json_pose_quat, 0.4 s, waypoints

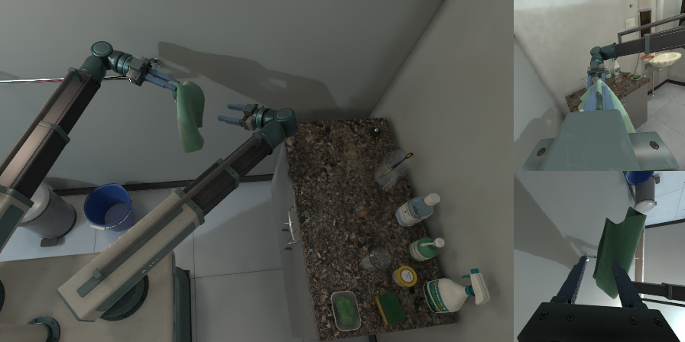R 577 -482 1184, 54 70 -47, -79 62 0, 48. L 621 -326 1276, -47 -88 -8, -87 47 -16, 8. Camera -75 -443 2075, 43 -12 -90, -11 -99 7
{"right": {"position": [0.577, -0.482, 1.184], "rotation": [0.462, -0.375, 0.771, 0.228], "gripper": 0.048}, "left": {"position": [0.621, -0.326, 1.276], "rotation": [0.550, 0.327, -0.659, 0.395], "gripper": 0.008}}

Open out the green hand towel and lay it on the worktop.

{"left": {"position": [0.622, -0.326, 1.277], "rotation": [0.446, 0.166, -0.717, 0.510], "gripper": 0.004}}
